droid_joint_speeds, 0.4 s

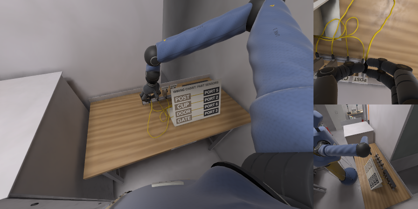R joints 108 35 -117 122 -64 -12 76, 704 -128 186, 27 4 -96, -14 99 0, 4, tips 0 -15 158, 15 11 159, -15 12 160. Torso joints 804. Base. Head -15 48. Camera 132 -27 768, 64 -17 -75, -26 -97 0

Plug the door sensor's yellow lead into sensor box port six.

[0.11, 0.15, -0.14, -0.13, -0.19, 0.08, -0.37, 1.00, 0.000, 0.000, 0.000, 0.000, 0.000, 0.000, 0.000, 0.000, 0.000, 0.002, 0.000, 0.000, 0.000, 0.00, 0.00]
